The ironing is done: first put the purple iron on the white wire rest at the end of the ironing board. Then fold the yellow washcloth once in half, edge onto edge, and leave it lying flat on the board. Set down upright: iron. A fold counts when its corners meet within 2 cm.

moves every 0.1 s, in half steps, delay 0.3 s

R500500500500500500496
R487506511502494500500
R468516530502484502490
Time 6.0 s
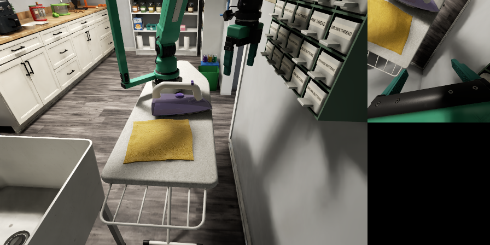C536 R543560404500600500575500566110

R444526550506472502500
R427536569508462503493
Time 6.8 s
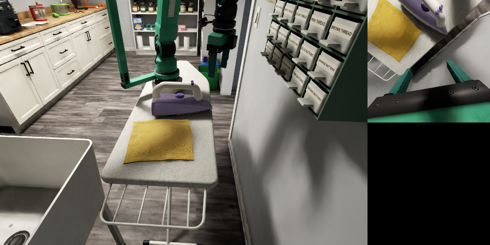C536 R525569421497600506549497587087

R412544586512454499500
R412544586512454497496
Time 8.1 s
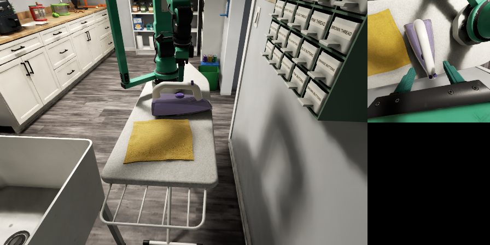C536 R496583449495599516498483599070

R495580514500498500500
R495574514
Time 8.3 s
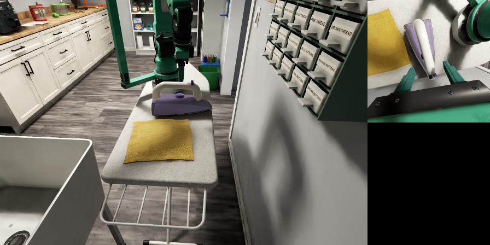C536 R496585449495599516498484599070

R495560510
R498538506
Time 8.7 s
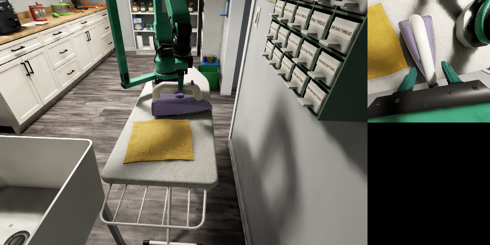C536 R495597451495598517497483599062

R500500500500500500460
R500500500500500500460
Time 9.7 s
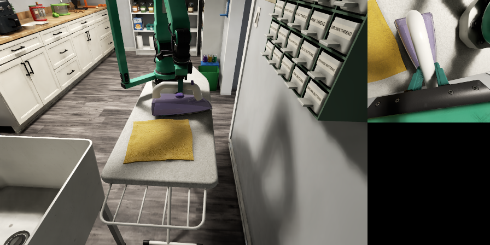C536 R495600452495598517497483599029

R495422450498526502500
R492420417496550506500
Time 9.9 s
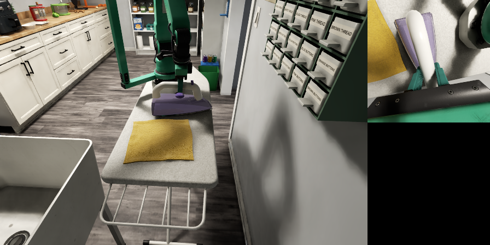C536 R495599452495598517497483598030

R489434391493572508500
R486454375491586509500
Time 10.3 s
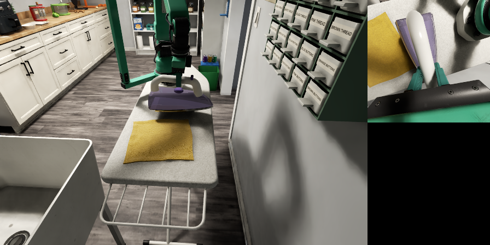C536 R494588441496599517521485597030

R490488381487596509500
R490492385485596509500
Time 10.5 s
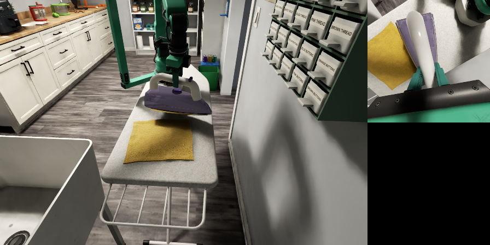C536 R492586430497599515546488588030

R489496389485596507500
R489496391484596505500
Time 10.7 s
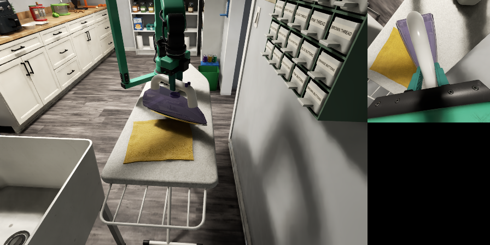C536 R491585420498599513569492572030

R489496393484596503500
R489496395482596501500
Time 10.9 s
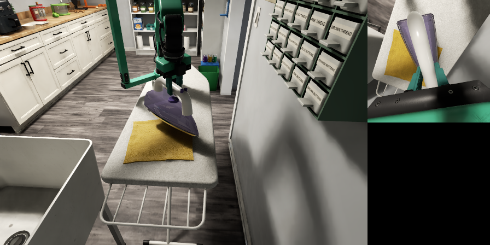C536 R490585411499600510587496550030

R491496395482596499500
R489496395482596497500
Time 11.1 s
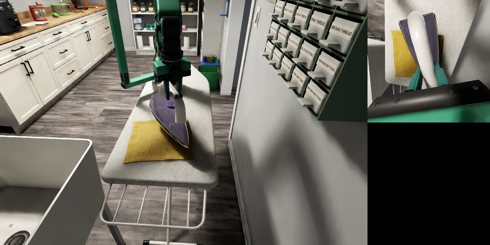C536 R489586402499600505597499524029

R489496393482596495500
R489496393482596493500
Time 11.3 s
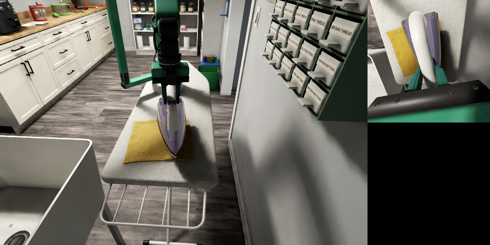C536 R489586394500600501600500496029

R489494391483596491500
R487494389483596489500
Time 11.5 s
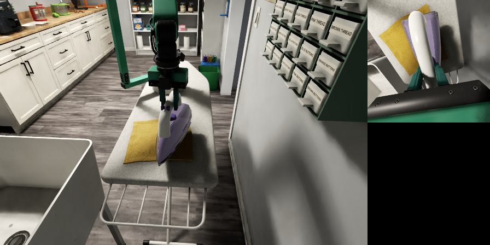C536 R488587385500600496595498469030

R486494385483596487500
R486494381485596485500
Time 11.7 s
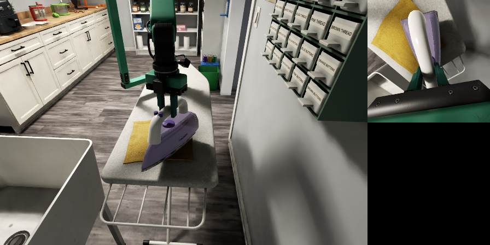C536 R487587376501600492583495444030

R486496377487594485500
R488500383489584485500
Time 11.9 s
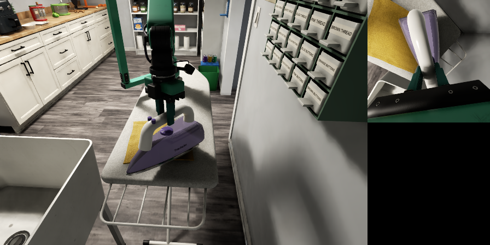C536 R486587367501599487564489424029

R489506391491574485500
R489510401493562487500
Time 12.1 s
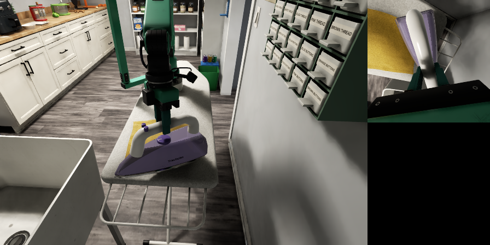C536 R484588357501599484540485410029

R490530411495548490500
R489548421494532494500
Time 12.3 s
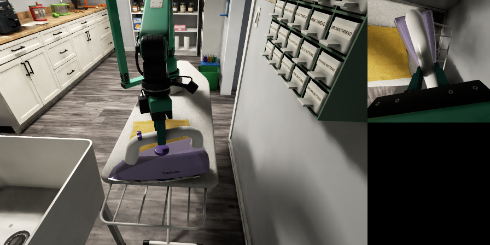C536 R483589348501598481518482403030

R492558441496518496500
R495554462
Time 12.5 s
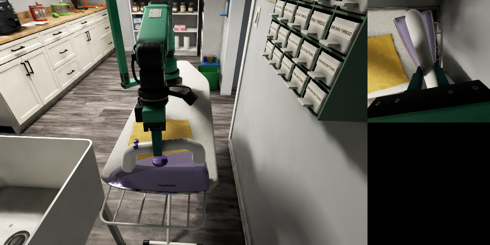C536 R482592338501598480499480402030

R499538480
R501524492
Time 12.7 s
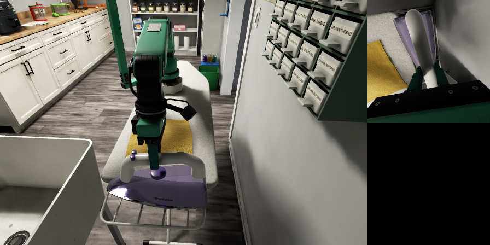C536 R482597334501598480494480402029

R498514494
R497514492
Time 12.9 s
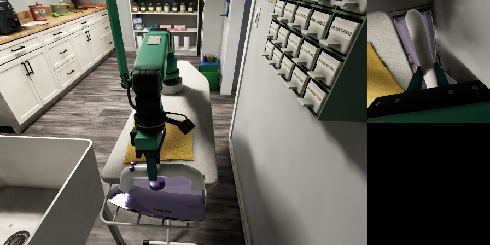C536 R481602332501598479493480402029

R496512494
hold
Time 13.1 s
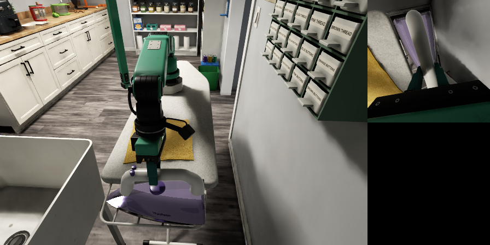C536 R481603332501598479493479402030

R498512498
hold
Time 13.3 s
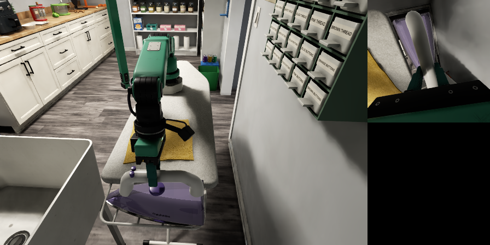C536 R481603331501598479493479402030

hold
R500492500500500500500
hold
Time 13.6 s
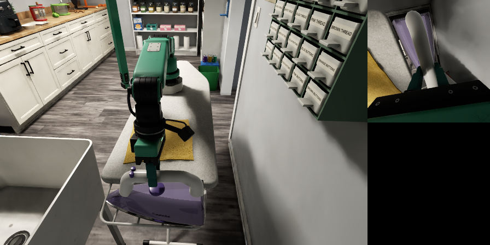C536 R481603331501598479493479402029

hold
hold
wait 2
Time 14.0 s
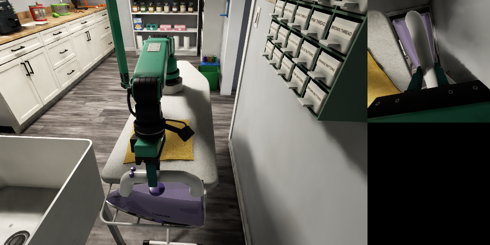C536 R481603331501598479493479402029

hold
hold
hold
R500500500500500500536
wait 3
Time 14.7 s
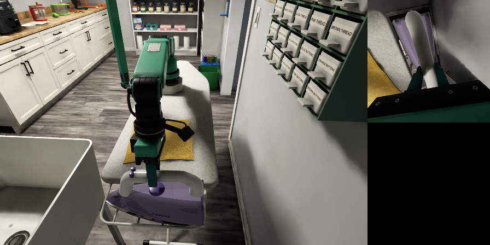C536 R481603331501598479493479402029

hold
hold
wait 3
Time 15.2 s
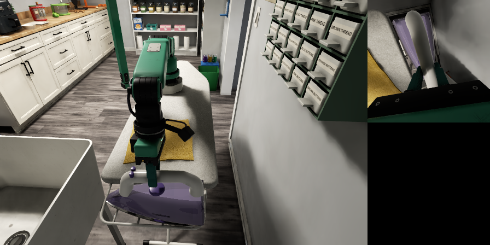C536 R481603331501598479493479403039

hold
hold
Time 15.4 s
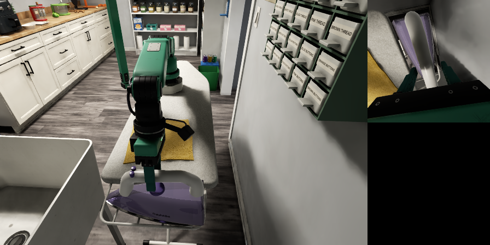C536 R481603331501598479493479403065

hold
R500484504
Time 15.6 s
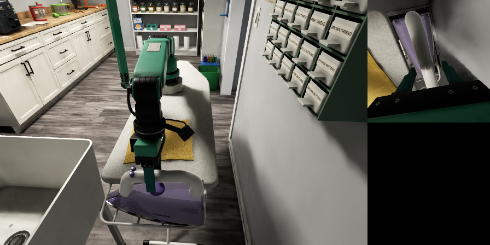C536 R481603331501598479493479402065

R497464510
R492430524500502500500
R485410541502506500494
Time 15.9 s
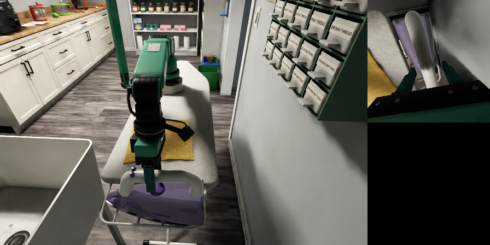C536 R481603331501598479493479402065

R470420560506512498500
R457446577510520499500
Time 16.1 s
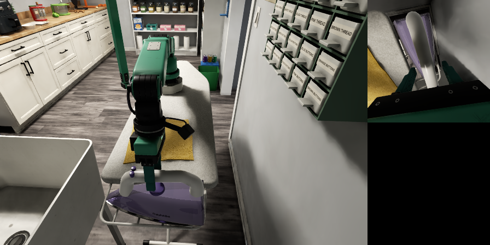C536 R481600332501598479493479402065

R442474592514526497495
R433490606516532497500
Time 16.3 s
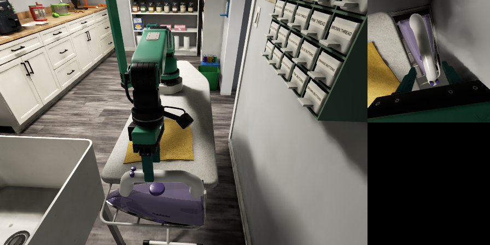C536 R480592335500598479491479403059

R424502615518536497495
R420510619518538497500
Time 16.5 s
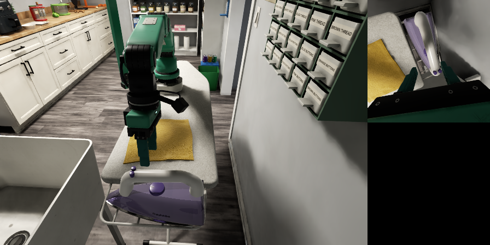C536 R476588342500598482485482403054

R422528615518540497495
R427554601518544497500
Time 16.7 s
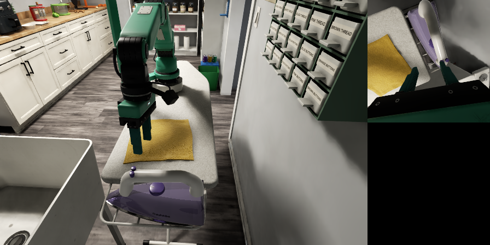C536 R470587350499599486476487404049

R441584578516546497497
R459610545510544497500
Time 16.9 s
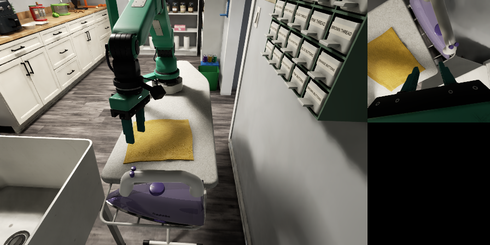C536 R464588360499600491466492406044

R477618518506538498500
R488612501502530500500
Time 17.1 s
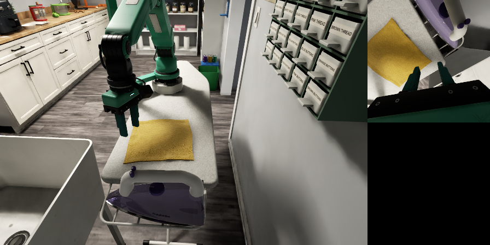C536 R458593369500600496454496411041

R494588494500522500500
R498554494
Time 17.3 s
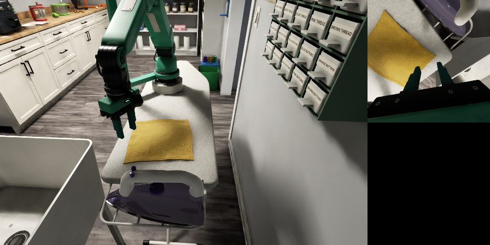C536 R455602372500600499443499418042

R498524496500506500500
hold
